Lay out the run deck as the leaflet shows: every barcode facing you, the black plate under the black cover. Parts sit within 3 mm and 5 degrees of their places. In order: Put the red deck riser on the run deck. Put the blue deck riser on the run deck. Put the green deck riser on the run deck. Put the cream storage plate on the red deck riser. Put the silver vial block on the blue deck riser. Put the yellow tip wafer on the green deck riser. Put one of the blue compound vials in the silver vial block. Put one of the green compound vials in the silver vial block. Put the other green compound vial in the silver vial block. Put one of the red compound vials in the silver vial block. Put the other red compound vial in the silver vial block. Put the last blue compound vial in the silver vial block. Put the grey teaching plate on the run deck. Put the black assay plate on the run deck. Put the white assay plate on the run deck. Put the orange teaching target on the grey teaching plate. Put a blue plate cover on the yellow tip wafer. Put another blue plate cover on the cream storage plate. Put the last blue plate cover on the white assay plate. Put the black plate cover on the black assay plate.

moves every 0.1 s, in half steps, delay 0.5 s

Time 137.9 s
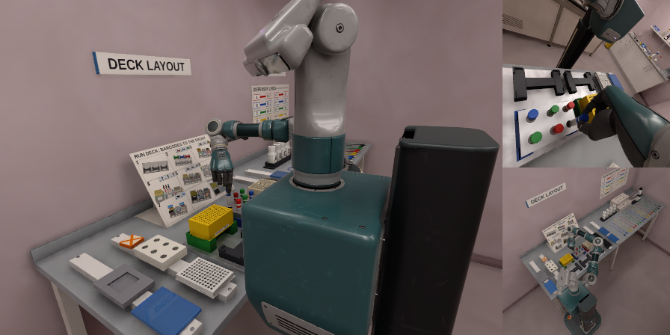C518 R476588463501600500522500402004t516533624i515561626m507544565r490542557l478541552e541538457

R501518496
R503518497
R501514498
R501510498
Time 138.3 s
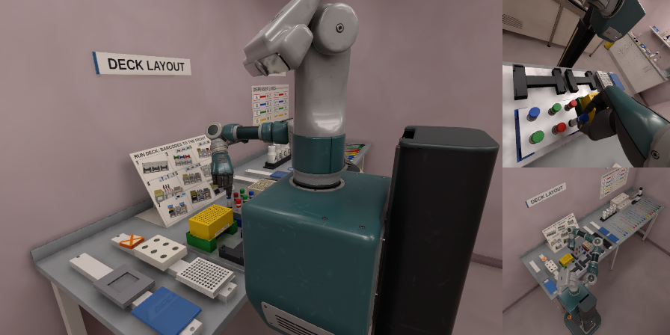C518 R475592463501600499521499402004t516533624i515561626m507544565r490542557l478541552e540540458

R501506498
hold
Ri501491497l501500501
R501502498t501509498i502490497m500501499l501500500
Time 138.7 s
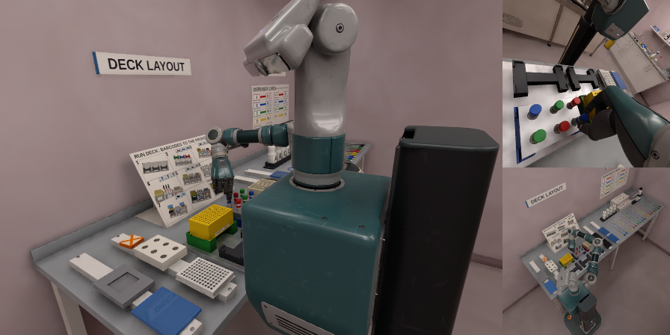C518 R476596463501600499522499402004t516533624i515561626m507544565r490542557l478541552e540542458

Rt501511497i502489496r500500499
Rt501513496i502488496m500501499l500500499
Rt500510497i501490497m500500499
R501500496t500503499i500497499m500499500
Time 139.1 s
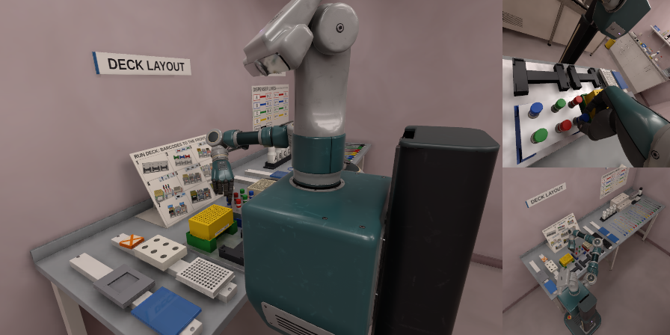C518 R475597463501600499522499402004t516533624i515561626m507544565r490542557l478541552e540542458

R501498496t500499500i500501500m500500501r500500501l500500501
R501498498t500499500i500501500
R501496498t500498500i500502500
R501486496t500497500i500502500e496490499
